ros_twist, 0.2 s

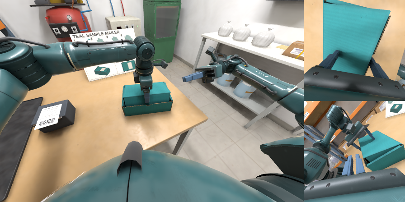R 448 -214 187, -12 98 -18, 87 1 -50, 10. L 481 -39 106, 10 -1 -99, -99 -1 -10, 90. Base. Camera 108 -12 433, 68 -11 -72, -15 -99 0

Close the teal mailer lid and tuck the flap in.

right_twist: {linear: {x: 0.000, y: 0.000, z: 0.000}, angular: {x: 0.00, y: 0.00, z: 0.00}}
right_gripper: {position: 0.010}
left_twist: {linear: {x: -0.021, y: -0.003, z: -0.010}, angular: {x: 0.01, y: 0.29, z: -0.01}}
left_gripper: {position: 0.108}
cmd_vel: {linear: {x: 0.000, y: 0.000}, angular: {z: 0.00}}
